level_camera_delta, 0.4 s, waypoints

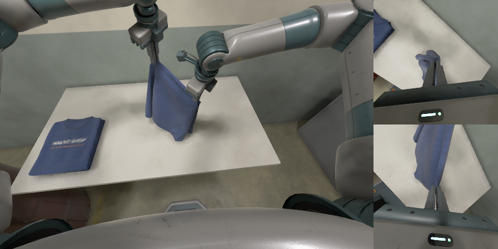R 41 428 433, -9 94 32, 60 -21 77, 5. L -133 326 551, -9 94 32, 60 -20 78, 5. Base. Head -5 55. Camera 1560, 0 82 57, 100 0 0

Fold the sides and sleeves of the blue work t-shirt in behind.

R528561539506502494495 L526563540507503494495 B500500500 E499500
